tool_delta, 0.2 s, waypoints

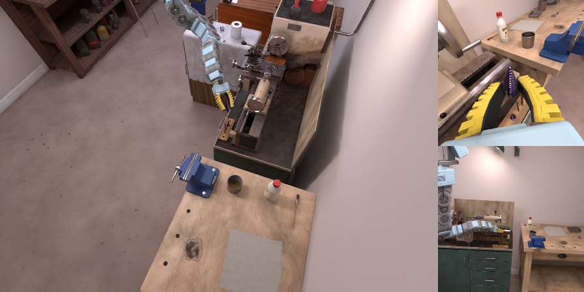R 44 966 816, 32 47 -82, -90 -11 -41, 26. Base. Camera 1117, 0 86 52, 100 0 0

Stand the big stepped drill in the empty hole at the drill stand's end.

R469467484499515491496 B500500500
